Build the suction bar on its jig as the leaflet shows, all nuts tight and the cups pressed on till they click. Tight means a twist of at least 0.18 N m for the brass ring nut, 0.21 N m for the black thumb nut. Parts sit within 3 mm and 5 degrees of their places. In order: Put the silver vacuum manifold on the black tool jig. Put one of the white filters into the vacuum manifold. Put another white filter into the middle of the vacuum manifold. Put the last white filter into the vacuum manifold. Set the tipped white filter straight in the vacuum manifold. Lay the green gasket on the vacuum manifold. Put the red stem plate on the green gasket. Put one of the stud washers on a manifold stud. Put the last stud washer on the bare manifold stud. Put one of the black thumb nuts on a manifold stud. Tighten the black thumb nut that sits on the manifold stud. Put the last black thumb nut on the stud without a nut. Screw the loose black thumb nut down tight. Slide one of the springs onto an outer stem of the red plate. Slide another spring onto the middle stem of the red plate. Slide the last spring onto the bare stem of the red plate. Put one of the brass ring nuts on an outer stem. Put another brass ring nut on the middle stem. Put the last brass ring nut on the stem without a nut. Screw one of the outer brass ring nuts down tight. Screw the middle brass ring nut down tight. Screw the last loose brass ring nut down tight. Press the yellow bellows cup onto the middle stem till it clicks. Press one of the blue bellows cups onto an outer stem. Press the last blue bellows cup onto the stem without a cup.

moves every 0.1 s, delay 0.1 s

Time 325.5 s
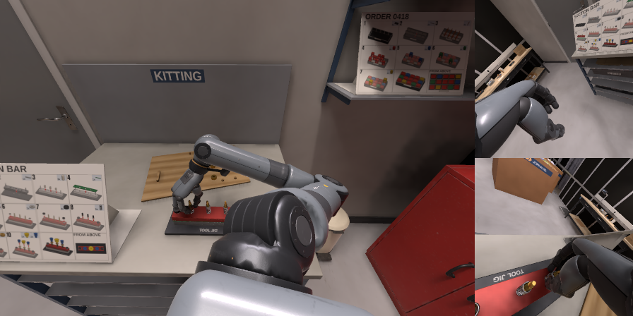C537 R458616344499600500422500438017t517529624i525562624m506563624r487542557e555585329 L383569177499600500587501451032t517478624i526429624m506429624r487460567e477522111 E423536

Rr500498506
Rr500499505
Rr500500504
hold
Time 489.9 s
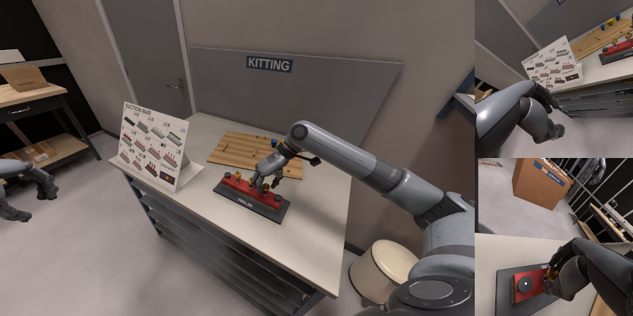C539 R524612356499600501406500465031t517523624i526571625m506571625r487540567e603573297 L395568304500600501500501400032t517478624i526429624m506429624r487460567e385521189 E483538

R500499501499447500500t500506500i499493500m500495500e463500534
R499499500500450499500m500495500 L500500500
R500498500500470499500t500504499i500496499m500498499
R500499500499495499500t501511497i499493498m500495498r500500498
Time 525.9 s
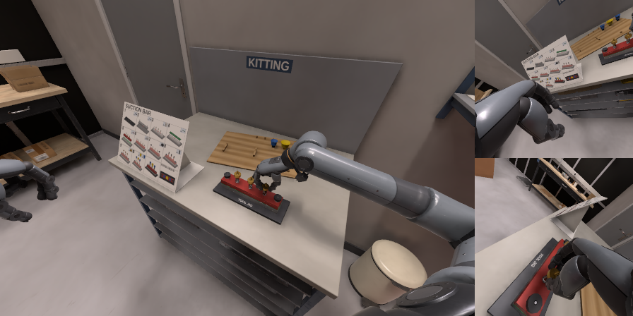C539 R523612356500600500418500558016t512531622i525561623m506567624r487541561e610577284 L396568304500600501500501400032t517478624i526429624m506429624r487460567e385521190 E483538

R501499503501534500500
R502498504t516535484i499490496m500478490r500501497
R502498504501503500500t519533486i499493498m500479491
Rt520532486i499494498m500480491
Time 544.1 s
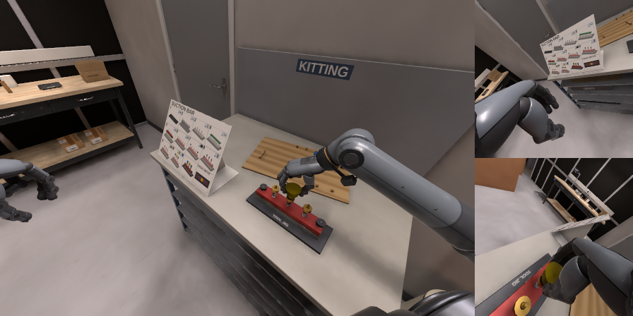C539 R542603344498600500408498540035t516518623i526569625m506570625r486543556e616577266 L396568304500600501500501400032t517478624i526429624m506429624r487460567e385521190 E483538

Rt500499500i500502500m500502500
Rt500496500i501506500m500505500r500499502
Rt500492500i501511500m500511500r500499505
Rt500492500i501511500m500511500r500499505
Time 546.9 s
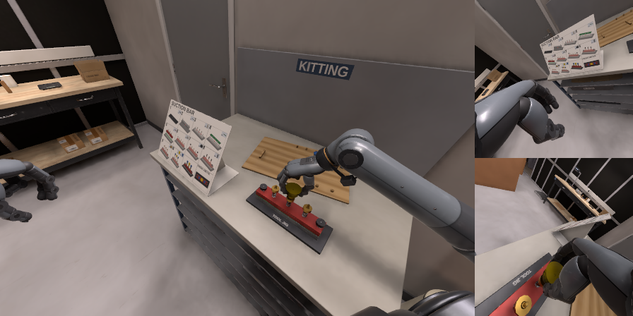C539 R542603343499600500408499540032t516521623i526569624m506570624r487540564e616577266 L396568304500600501500501400032t517478624i526429624m506429624r487460567e385521190 E483538

R500494500r500500497
hold
Ri498478493r500501497
hold
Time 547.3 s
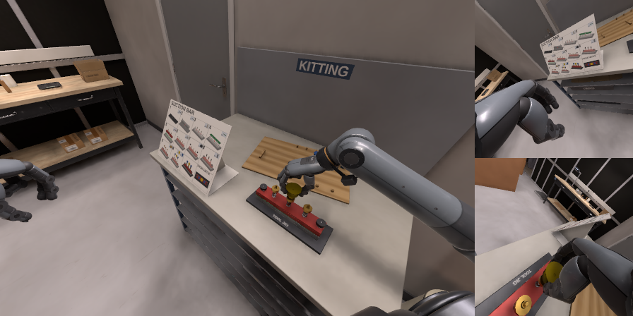C539 R542603343499600500408499540032t516521623i526569625m506571624r487540560e616577266 L395568304500600501500501400032t517478624i526429624m506429624r487460567e385521189 E483538

hold
R499497500m500479491r500501498
R499500500t504531490i499483495m500484494r500501499
Rt501511498i500494499m500494499
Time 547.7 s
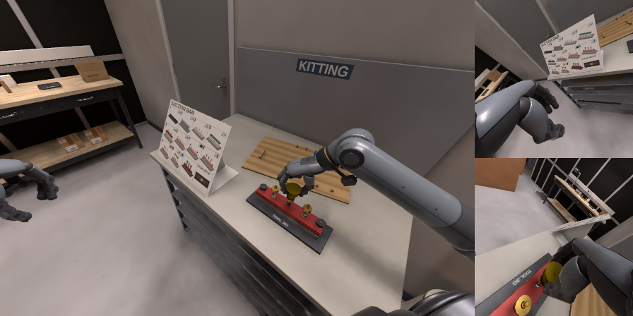C539 R542603343498600500408498540032t516521623i526569625m506570624r487542557e616577266 L395568304500600501500501400032t517478624i526429624m506429624r487460567e385521189 E483538

Rt500499500i500501500m500501500r500499501
Rt500499500i500501500m500501500
Rt500499500i500502500m500502500
Rt500499500i500502500m500503500
Rt500496500i501506500m500506500r500500502
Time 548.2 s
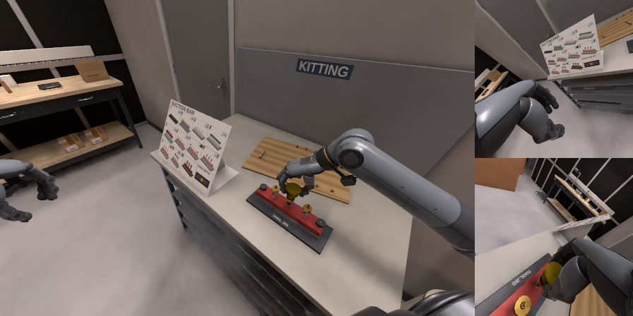C539 R542603344499600500408499540038t517517623i526571625m506573625r487541558e616577266 L396568304500600501500501400032t517478624i526429624m506429624r487460567e385521189 E483538

Rt500491500i501510500m500510500r500499505
Rt500491500i501511500m500510500r500499506
Rt500495500m500506500r500500506
hold
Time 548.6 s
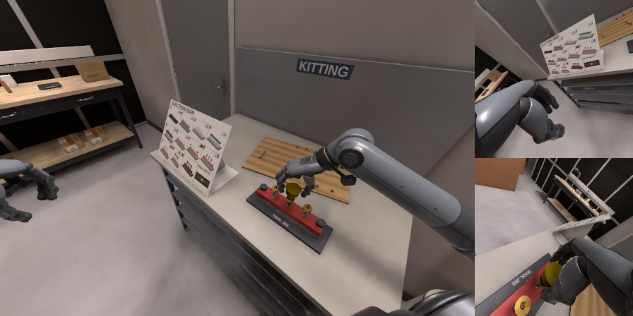C539 R542603343499600500408499540054t517510624i527581625m506582625r487540562e616577266 L396568304500600501500501400032t517478624i526429624m506429624r487460567e385521189 E483538

hold
Rr500500501
Rr500500501
hold
Rt500501500
hold
R500498500
R500486500
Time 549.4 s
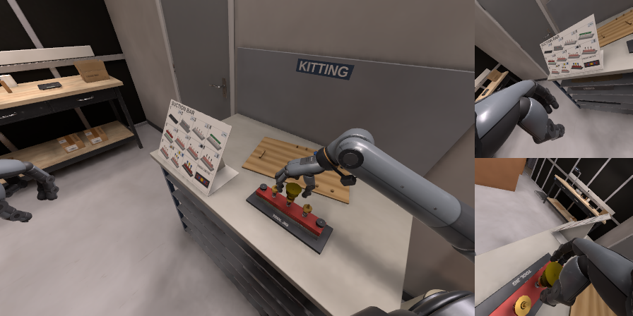C539 R542603343499600500408499540058t516509624i527584625m506584625r487541566e616577266 L396568304500600501500501400032t517478624i526429624m506429624r487460567e385521189 E483538

R501475501501501499500t500503500i500499500m500497500
R504477505501505499500t500504500i500496500m500496500
R508483511500510500500
R516488521499514500500t500503500i500499499m500498499
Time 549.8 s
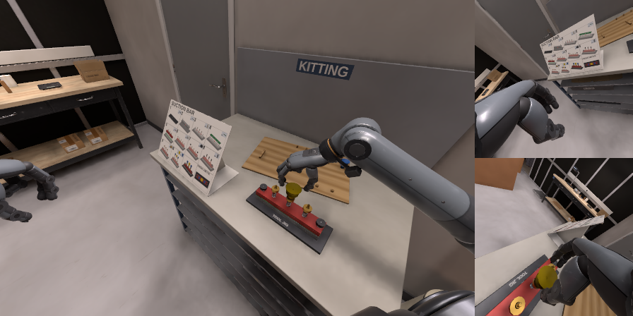C539 R543595344500600501410499543054t517511624i527583625m506582625r487541566e617575268 L396568304500600501500501400032t517478624i526429624m506429624r487460567e385521190 E483538

R523491530500516500500t501511499i500496499m500495498r500500498
R527494536500517500500t500501500i500499500m500500499r500500501e501488508
R529497540500517500500t500498500m500501500r500500501
R531500541501516500500
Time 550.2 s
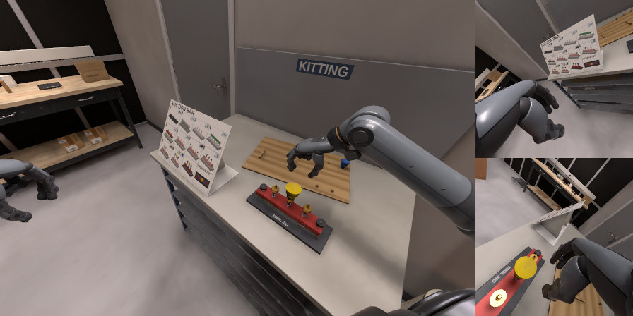C539 R552591356499600500422499563043t517519623i526579624m506578623r487541566e617571271 L396568304500600501500501400032t517478624i526429624m506429624r487460567e385521189 E483538

R531503541501516500500m500501501
R531505541501515499500
R530506541501514499500
R530507541500515500500
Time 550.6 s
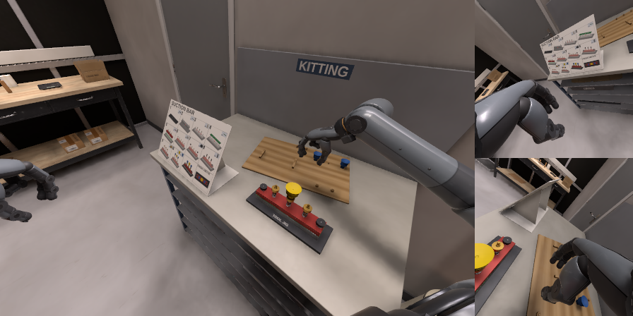C539 R565591374499600500439499579049t517514623i527580625m506580625r487541567e616567277 L396568304500600501500501400032t517478624i526429624m506429624r487460567e385521189 E483538

R531509541501515500500
R530511541501514500500
R529513541501514500500
R529515540501515499500
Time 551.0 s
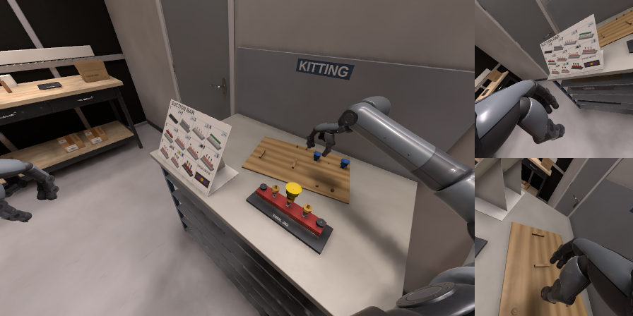C539 R579595392499600500458500591049t517514623i527580625m506580625r487541567e612566286 L396568304500600501500501400032t517478624i526429624m506429624r487460567e385521189 E483538

R528518539501515499500
R527521538501516499500
R526525537501516499500
R523529532501516499500
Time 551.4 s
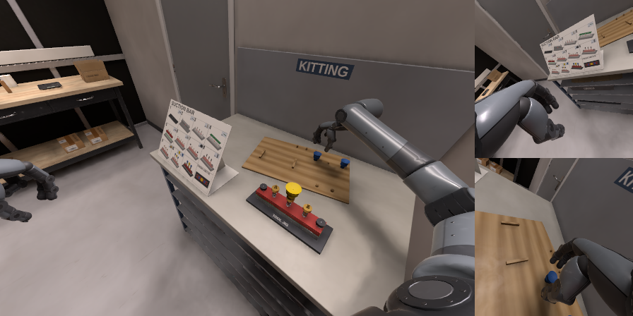C539 R592602409499600500480500598049t517514623i527580625m506580625r487541567e604569297 L396568304500600501500501400032t517478624i526429624m506429624r487460567e385521189 E483538

R518532527501515499500
R512529518501512499500
R506522510501509499500
R502512504
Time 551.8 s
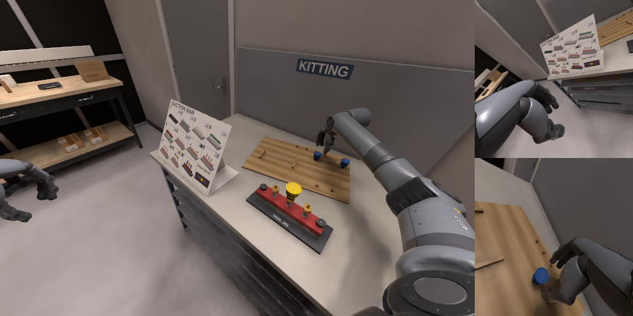C539 R600615420498600500501500600049t517514623i527580625m506580625r487541567e593572307 L396568304500600501500501400032t517478624i526429624m506429624r487460567e385521189 E483538

hold
hold
hold
hold
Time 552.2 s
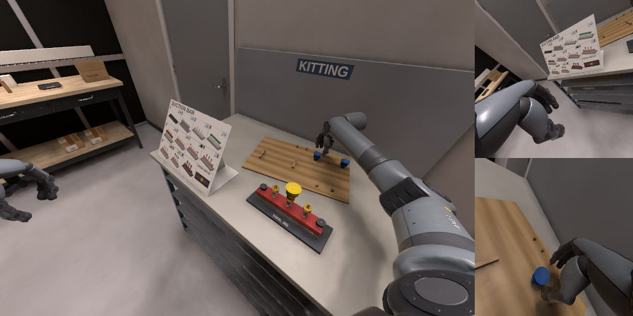C539 R601618422499600501505499600049t517514623i527580625m506580625r487541567e592574308 L396568304500600501500501400032t517478624i526429624m506429624r487460567e385521190 E483538

R493503500
R487505500
R490510500
R496514500
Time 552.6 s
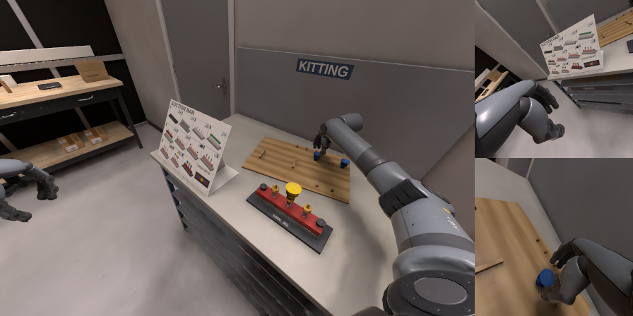C539 R597619422499600501505499600049t517514623i527580625m506580625r487541567e592575308 L396568304500600501500501400032t517478624i526429624m506429624r487460567e385521189 E483538

R499517500
R501516500
R500510500
hold
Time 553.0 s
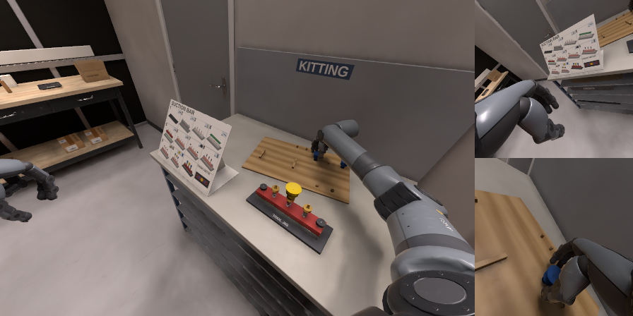C539 R597626422499600500505500600049t517514623i527580625m506580625r487541567e590577308 L396568304500600501500501400032t517478624i526429624m506429624r487460567e385521189 E483538

R500499500
Rt500503500i500497500m500497500
Rt500505500i500495500m500495500
Rt500505500i500495500m500495500
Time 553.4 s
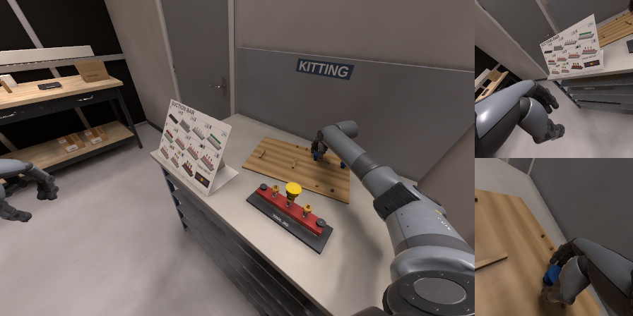C539 R597626422499600501505499600047t517515623i526578625m506578625r487541567e590577308 L396568304500600501500501400032t517478624i526429624m506429624r487460567e385521190 E483538

Rt500504500i499494500m500495500
Rt500504500i499494500m500495500
Ri499494500m500495500
Rt500504500i499494500m500495500
